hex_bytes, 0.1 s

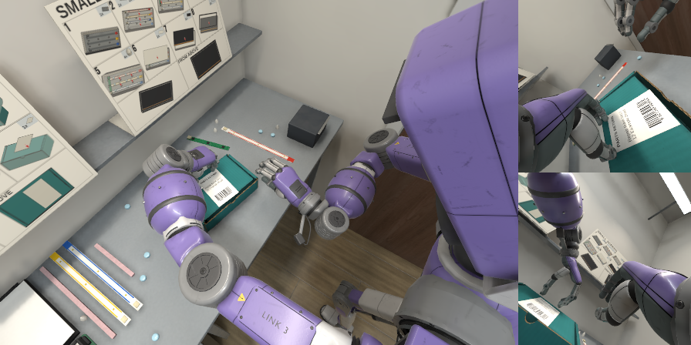R 14 618 406, -60 47 64, -39 -88 29, 18, tips 15 30 124, 21 63 125, 4 63 126, -13 64 121. L -163 683 455, -13 98 15, -62 4 -78, 47, tips 12 -12 125, 21 -74 125, 4 -74 126, -12 -75 121. Base. Camera 1620, 0 83 56, 100 0 0

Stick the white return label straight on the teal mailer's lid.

800800800800800800CEC8008008008008008008008008008008008008CD8197CB7EE7F18248CE81B7D2803800800800800800800800800800800800800
